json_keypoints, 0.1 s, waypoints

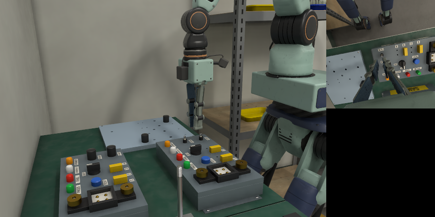R 382 21 89, 0 1 -100, -7 100 1, 17. Base. Camera 713 704 348, -31 -91 -28, -94 33 -3
{"arm": {"points": [382.1, 20.0, 208.7, 383.5, 2.3, 88.5, 381.0, 39.2, 88.8]}, "base": [0.0, 0.0, 0.000]}

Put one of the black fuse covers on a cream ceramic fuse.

{"arm": {"points": [413.6, -5.9, 217.3, 419.8, -33.7, 97.3, 406.5, 21.7, 97.3]}, "base": [0.3, -0.1, 0.000]}
